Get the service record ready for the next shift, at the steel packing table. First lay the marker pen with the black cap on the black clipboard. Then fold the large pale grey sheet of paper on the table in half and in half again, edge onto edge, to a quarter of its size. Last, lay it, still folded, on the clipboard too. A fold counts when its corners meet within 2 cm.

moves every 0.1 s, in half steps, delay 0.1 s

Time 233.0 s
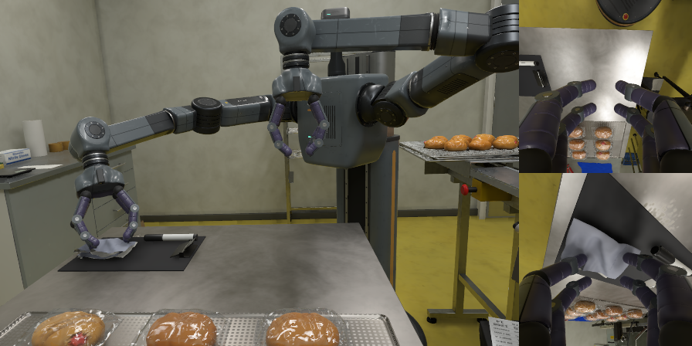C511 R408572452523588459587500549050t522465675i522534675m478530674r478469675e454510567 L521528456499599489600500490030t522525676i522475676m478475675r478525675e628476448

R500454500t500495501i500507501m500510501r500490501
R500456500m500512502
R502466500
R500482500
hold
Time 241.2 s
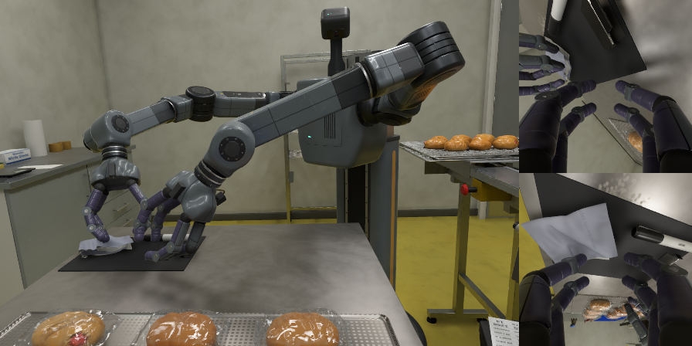C511 R415571452513588455597497523059t522461675i522539675m478538675r478461676e447501579 L443569424434575506555555437030t522525676i522475676m478475675r478525675e587483442

R500522500
R500516500500500498500
hold
hold
Rt500500501
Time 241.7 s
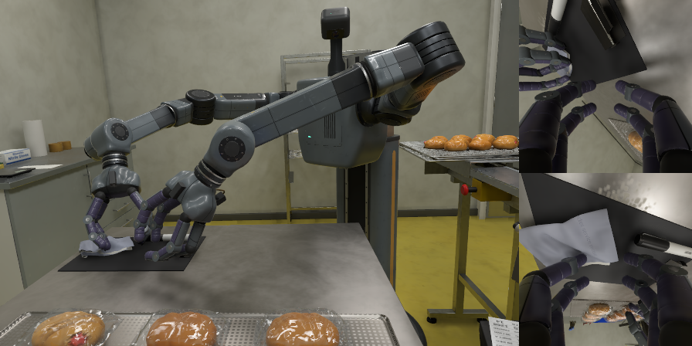C511 R415576452514588455597496523059t522461675i522539675m478538675r478461676e447504579 L443568424434575506555555437030t522525676i522475676m478475675r478525675e587483442

L500500500
Rt500503500i500497500m500498500r500503500
R498504500500502500500i500495499m500495499r500506499
R496506500t500508498i500489498m500489498r500512498
R496504498500504500500t500511498i500484497m500483497r500517497
R494504498500506500500i500487498m500487498r500513497
R494502498500508500500t500511498i500486497m500486497r500514497
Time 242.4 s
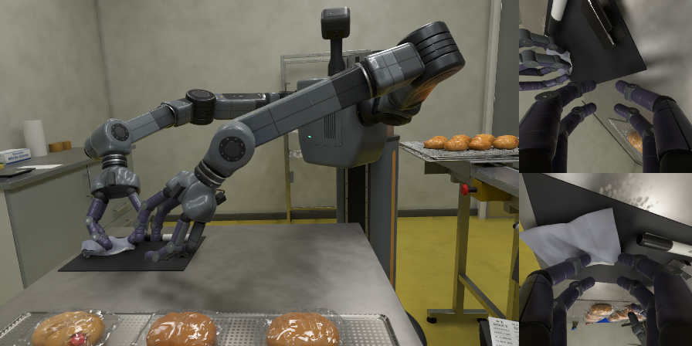C511 R414576452512588455598497520034t522471674i522525673m478524673r478476673e447504578 L443569424434575506555555437030t522525676i522475676m478475675r478525675e587483442

R494500498500508500500t500509499i500490498m500490498
R496500498500506500500t500505500i500495500m500496500r500504500
Rt500500502i500503503m500504503r500496503
R500500500i500504503m500505503r500495503
Rt500499501m500503502r500497502
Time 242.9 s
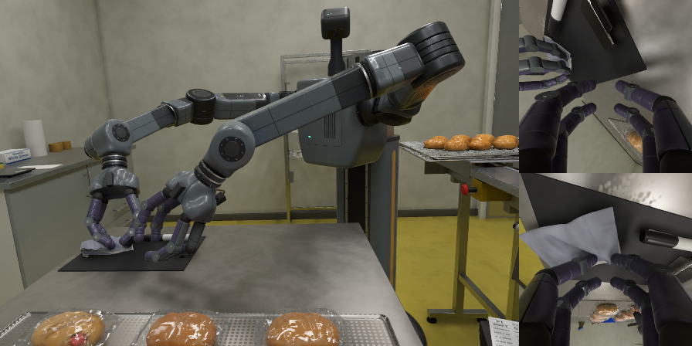C511 R413576451510588454599497516022t522478674i522520674m478519674r478480674e447503578 L443568424434575506555555437030t522525676i522475676m478475675r478525675e587483442

Rt500500501i500500501
Rt500499501i500501501m500501501r500499501
R500502500500500502500
R502502500500500504500
R500502500500500504500t500497501i500502500m500502500r500498500
R496502500t500496501i500504501m500504501r500496501
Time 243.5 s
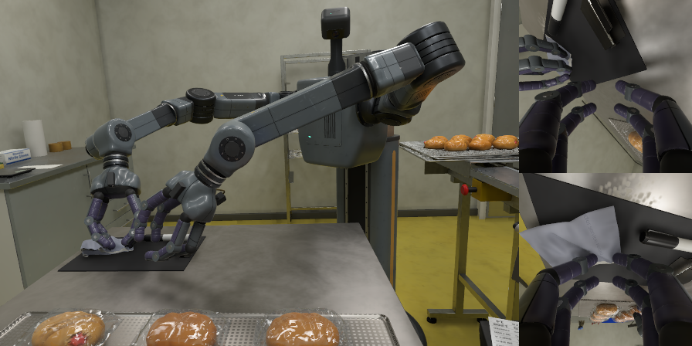C511 R413576451508589454599499516024t522478675i522521675m478521675r478478675e447502579 L443568424434574506555555437030t522525676i522475676m478475675r478525675e587483442

R494502499t500495501i500506501m500506501r500495501
R496502498t500495501
R498502498i500504500m500503500r500497500
Rt501497501i500504501
hold
Rt501497501
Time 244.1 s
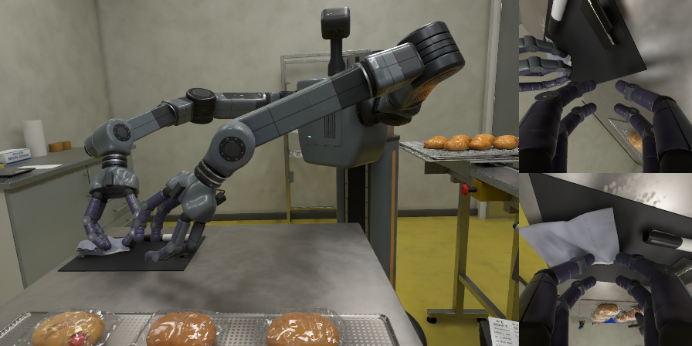C511 R412576451508589454599499516034t522474676i522527676m478527676r478473676e447503578 L443568424434574506555555437030t522525676i522475676m478475675r478525675e587483442

Rt500497500i500502500
Rt500499500i500501500r500501500
Rt500504499i500494499m500495499r500506499
Rt500508498i500489497m500490497r500510497
hold
Rt500506499i500492498m500493498r500507498
Rt500501500i500499500m500499500r500501500
Rt500500501i500501501m500502501r500498501
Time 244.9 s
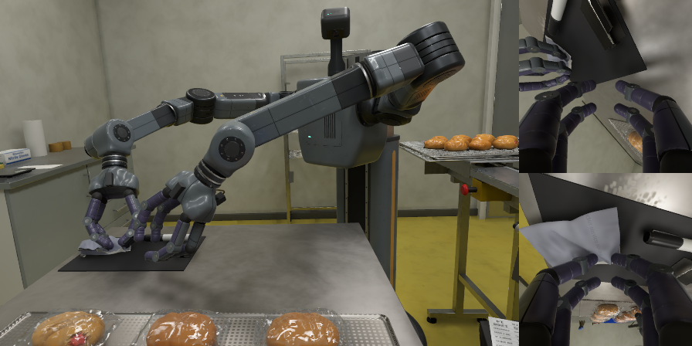C511 R412576451508589454599500516018t522480674i522518673m478517673r478483673e447503578 L443569424434575506555555437030t522525676i522475676m478475675r478525675e587483442

Rm500503502
Rt500499501i500502501r500497501
Ri500502501m500502501r500498501
R502502496500502500500
R505502490500508500500r500499501
R507502483500514500500i500501501e507486489
R510502477500516500500
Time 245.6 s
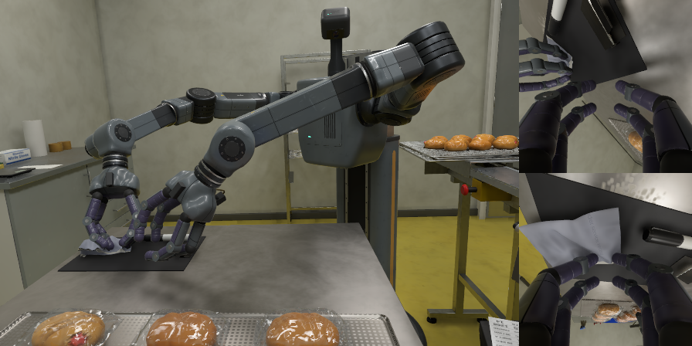C511 R412576450506589454599500513021t522480675i522520675m478521675r478479675e448502578 L443568424434575506555555437030t522525676i522475676m478475675r478525675e587483442

R512502473500518500500
R510502473500520500500i500501500
R510502475498518500500
R508502479498514500500
R505502484500510500500
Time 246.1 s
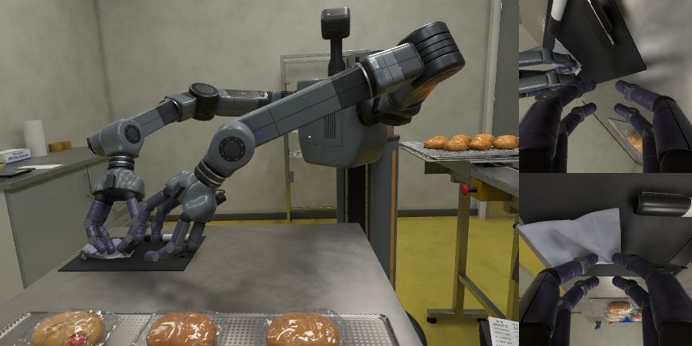C511 R415576443498588453600500494021t522480675i522520675m478521675r478479675e451499572 L443568424434575506555555437030t522525676i522475676m478475675r478525675e587483442

R505502490500508500500
hold
hold
hold
Rt500502500i500497499m500497499r500504499
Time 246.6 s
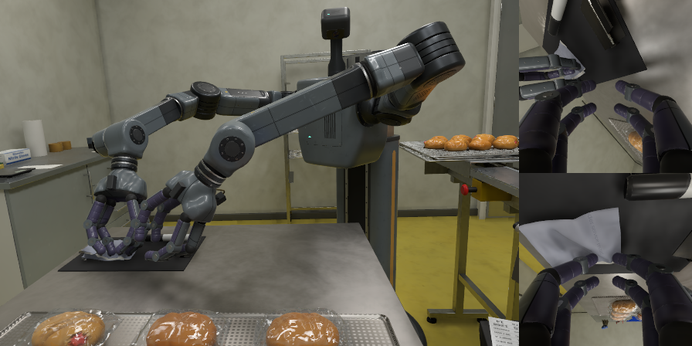C511 R415576441495589454599500490022t522479675i522521675m478521675r478479675e452498571 L443568424434575506555555437030t522525676i522475676m478475675r478525675e587483442

Rt500503500i500496499m500496499r500505499
Rt500503499i500496499m500496499
Rt500503499i500496499m500497499r500503499
Rr500502499
Rt500502500i500498500m500499500
hold
R500500500t500501500i500499500m500500501r500499501
R500496500t500498500i500502500m500503501r500496501
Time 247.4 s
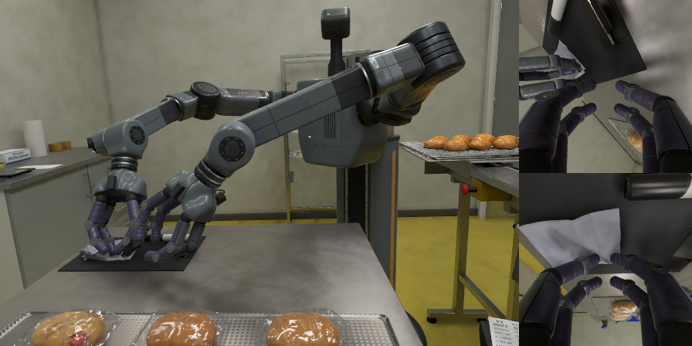C511 R416576441496588454599500490016t522482675i522517675m478516674r478484674e452498571 L443568424434574506555555437030t522525676i522475676m478475675r478525675e587483442

R500492500t500493501i500507501m500508502r500492502
R500488500t500492501i500508501m500509501r500491501
R500484500r500493501
R500478500
R500470500
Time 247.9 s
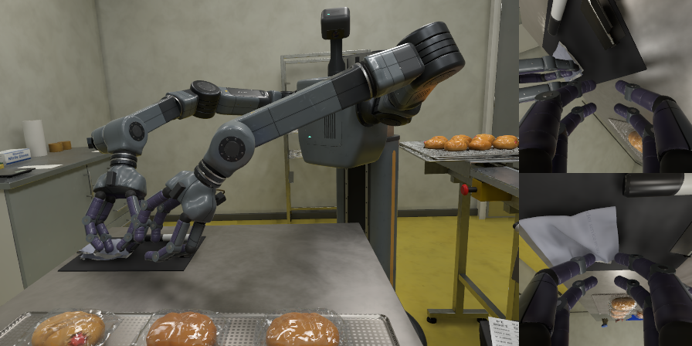C511 R416573441496588453599500490031t522474676i522525676m478525676r478475676e452496571 L443569424434575506555555437030t522525676i522475676m478475675r478525675e587483442

R500462500
R500458500
R500458500
R500468500
hold
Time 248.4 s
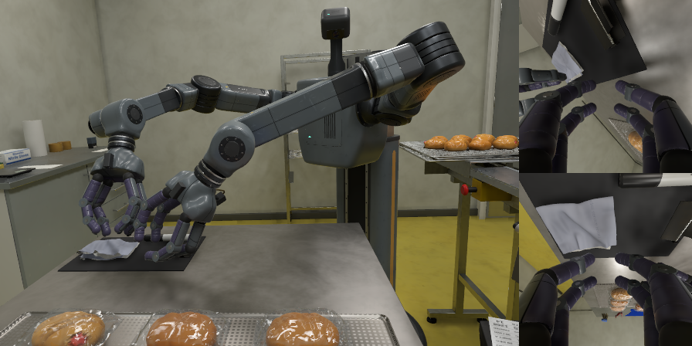C511 R416563441496588453599500490032t522474676i522525676m478526676r478475676e452493572 L443568424434574506555555437030t522525676i522475676m478475675r478525675e587483442

hold
R500500500
hold
R496496506500496502500t500492500i500509500m500509500r500491500 L510490501500500498500
R489492511500488504500t500484500i500516500m500516500r500484500 L524478500502498494500
R478484522499476506500i500515500 L544458500503496490500
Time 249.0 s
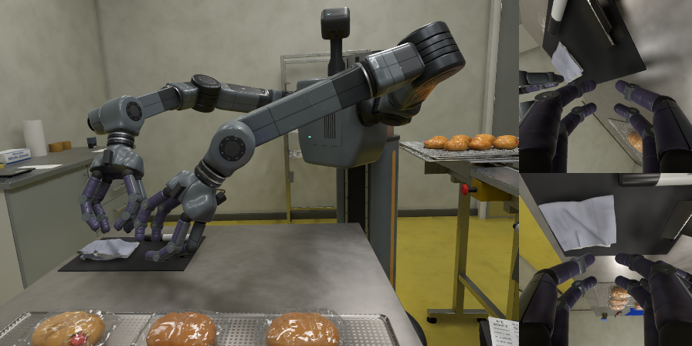C511 R415562441496588454600500491034t522473676i522527676m478527676r478473676e452492572 L444568424434575507556555437030t522525676i522475676m478475675r478525675e587483442

R469478532501464508500 L566440502503494484500
R461474539499454512500 L582428501504492480500
R458472545497450514500 L586424499506490478500
R456470544497450514500 L584424499506490478500
R456470544497448514500 L584428501504492476500
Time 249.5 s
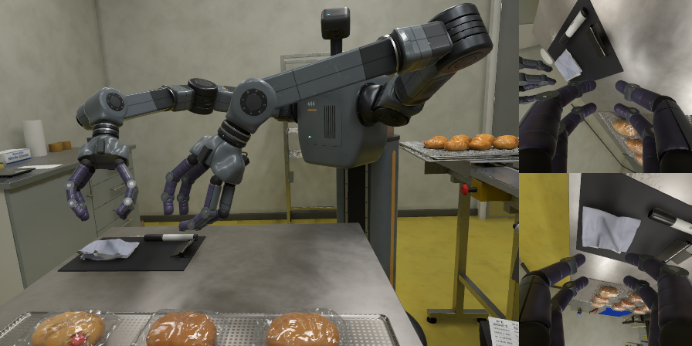C511 R406556450504588453596510527064t522458676i522541676m478541676r478459676e449495578 L463552424445583505567548444030t522525676i522475676m478475675r478525675e603474444

R456474542495450514500 L574438500504494480500
R458474541493454511500 L554452501503494484500
R465476533495462512500 L532472501
R476484522495472508500 L512488499501498494500
R487492513498482504500
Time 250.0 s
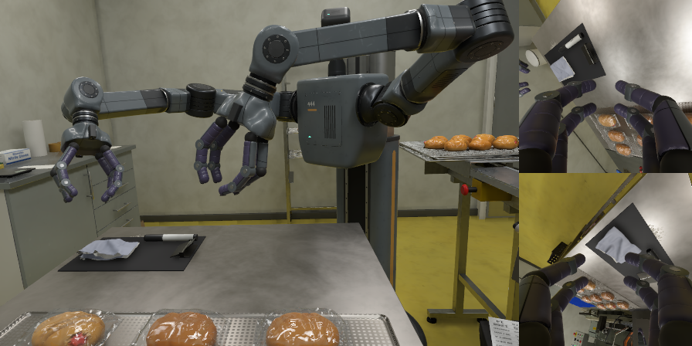C511 R395547462515587453571524566064t522458676i522541676m478542676r478459676e448498578 L480537424457590504577539449030t522525676i522475676m478475675r478525675e614470447

hold
hold
hold
hold
hold
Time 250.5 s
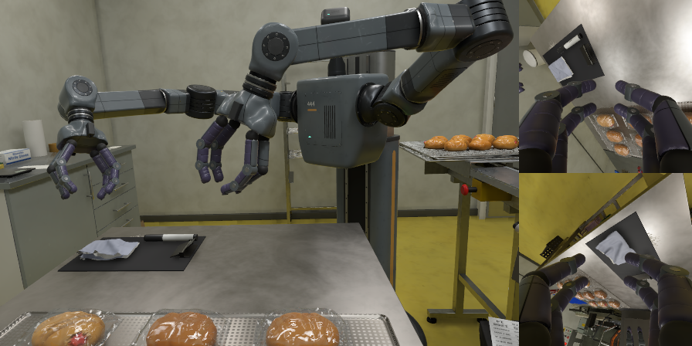C511 R394547463517587453567525570064t522458676i522541676m478542676r478459676e448499577 L480537424458591504577538450030t522525676i522475676m478475675r478525675e613470447

hold
hold
hold
hold
hold
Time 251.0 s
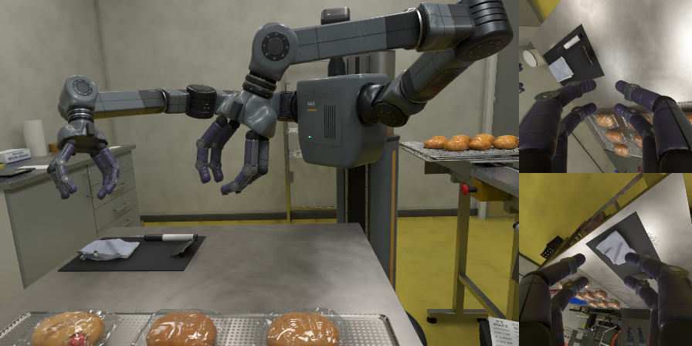C511 R394547463517587453567525570064t522458676i522541676m478542676r478459676e448499577 L480537424458591504578538450030t522525676i522475676m478475675r478525675e613470447

hold
hold
hold
hold
hold
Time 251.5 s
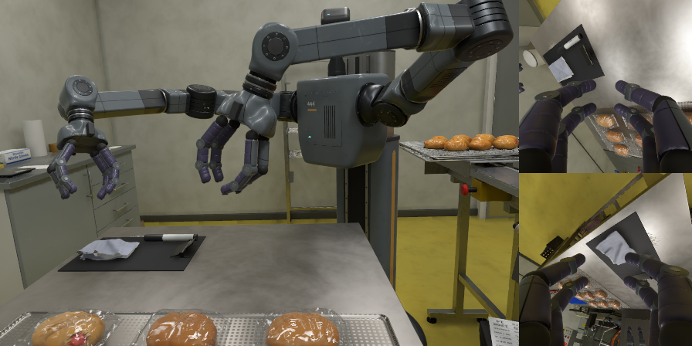C511 R394547463517587453567525570064t522458676i522541676m478542676r478459676e448499577 L480537424458591504578538450030t522525676i522475676m478475675r478525675e613470447

done
